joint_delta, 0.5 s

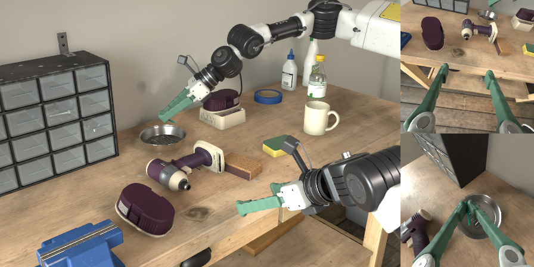R joints 133 30 -109 69 -35 -11 -60, 914 -255 114, 75 16 -64, 19 -98 -2, 5. L joints 80 45 -33 123 -68 -26 -88, 631 157 106, 59 -57 -57, -70 -72 0, 90. Torso joints 358. Camera 670 934 623, 10 -90 -43, -99 -11 -1

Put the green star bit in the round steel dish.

R501495467477527523489495 L501500500501499500501500
